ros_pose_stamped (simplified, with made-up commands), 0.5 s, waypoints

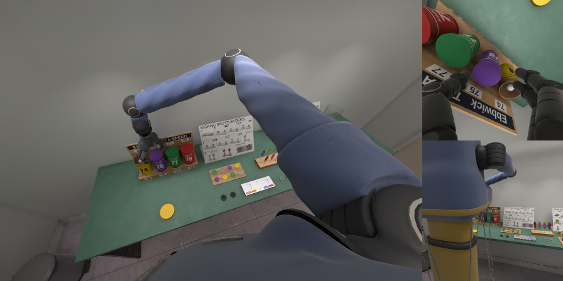R 723 155 243, 12 8 -99, -58 82 0, 90, tips 0 -57 177, 15 56 178, -15 56 178. Base. Camera 134 -26 937, 63 -20 -75, -30 -95 0
pose: {position: {x: 0.7228, y: 0.1547, z: 0.2432}, orientation: {x: -0.302, y: 0.950, z: 0.020, w: 0.070}}
gripper: {position: 0.0900}
thumb: {thumb_x: 0.0000, thumb_y: -0.0567, thumb_z: 0.1766}
index: {index_x: 0.0152, index_y: 0.0559, index_z: 0.1779}
middle: {middle_x: -0.0152, middle_y: 0.0556, middle_z: 0.1780}
base: {forward: 0.0000, left: 0.0000, turn_left: 0.000}

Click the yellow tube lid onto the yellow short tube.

pose: {position: {x: 0.6029, y: 0.1538, z: 0.2237}, orientation: {x: -0.305, y: 0.950, z: 0.020, w: 0.066}}
gripper: {position: 0.1009}
thumb: {thumb_x: 0.0000, thumb_y: -0.0627, thumb_z: 0.1766}
index: {index_x: 0.0152, index_y: 0.0609, index_z: 0.1779}
middle: {middle_x: -0.0152, middle_y: 0.0606, middle_z: 0.1780}
base: {forward: 0.0000, left: -0.0005, turn_left: 0.000}
